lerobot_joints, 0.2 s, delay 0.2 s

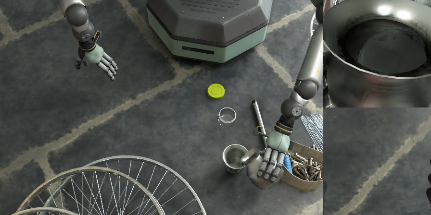R joints 86 55 -102 94 -75 -3 38, 520 -354 226, 0 0 -100, 0 100 0, 126, tips 0 -75 145, 23 74 147, 0 74 147, -23 74 147. L joints 41 44 -56 64 -17 -9 75, 767 340 166, 78 -21 -60, -62 -7 -78, 111, tips 0 68 144, 23 -54 147, 0 -61 147, -23 -57 147. Torso joints 120. Camera 1377 206 1587, -47 -17 -86, -25 97 -6
{"right_j1.pos": 85.8, "right_j2.pos": 55.3, "right_j3.pos": -101.6, "right_j4.pos": 93.8, "right_j5.pos": -75.1, "right_j6.pos": -3.4, "right_j7.pos": 38.2, "right_grip.pos": 100, "right_thumb_x.pos": 0.0, "right_thumb_y.pos": -75.3, "right_thumb_z.pos": 145.1, "right_index_x.pos": 23.0, "right_index_y.pos": 73.6, "right_index_z.pos": 146.7, "right_middle_x.pos": 0.0, "right_middle_y.pos": 73.6, "right_middle_z.pos": 146.7, "right_ring_x.pos": -23.0, "right_ring_y.pos": 73.6, "right_ring_z.pos": 146.7, "left_j1.pos": 41.5, "left_j2.pos": 43.5, "left_j3.pos": -56.1, "left_j4.pos": 64.3, "left_j5.pos": -17.2, "left_j6.pos": -9.3, "left_j7.pos": 75.1, "left_grip.pos": 88, "left_thumb_x.pos": 0.0, "left_thumb_y.pos": 68.5, "left_thumb_z.pos": 144.2, "left_index_x.pos": 23.0, "left_index_y.pos": -54.5, "left_index_z.pos": 146.8, "left_middle_x.pos": 0.0, "left_middle_y.pos": -60.6, "left_middle_z.pos": 147.1, "left_ring_x.pos": -23.0, "left_ring_y.pos": -57.2, "left_ring_z.pos": 146.6, "t1.pos": 119.7}

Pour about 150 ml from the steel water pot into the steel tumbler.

{"right_j1.pos": 85.8, "right_j2.pos": 55.3, "right_j3.pos": -101.6, "right_j4.pos": 93.7, "right_j5.pos": -74.9, "right_j6.pos": -3.5, "right_j7.pos": 38.1, "right_grip.pos": 100, "right_thumb_x.pos": 0.0, "right_thumb_y.pos": -75.3, "right_thumb_z.pos": 145.1, "right_index_x.pos": 23.0, "right_index_y.pos": 73.6, "right_index_z.pos": 146.8, "right_middle_x.pos": 0.0, "right_middle_y.pos": 73.6, "right_middle_z.pos": 146.8, "right_ring_x.pos": -23.0, "right_ring_y.pos": 73.6, "right_ring_z.pos": 146.8, "left_j1.pos": 41.0, "left_j2.pos": 44.4, "left_j3.pos": -58.0, "left_j4.pos": 67.3, "left_j5.pos": -13.0, "left_j6.pos": -12.6, "left_j7.pos": 72.7, "left_grip.pos": 77, "left_thumb_x.pos": 0.0, "left_thumb_y.pos": 34.8, "left_thumb_z.pos": 146.6, "left_index_x.pos": 23.0, "left_index_y.pos": -39.2, "left_index_z.pos": 147.6, "left_middle_x.pos": 0.0, "left_middle_y.pos": -46.8, "left_middle_z.pos": 148.1, "left_ring_x.pos": -23.0, "left_ring_y.pos": -40.9, "left_ring_z.pos": 147.5, "t1.pos": 120.6}
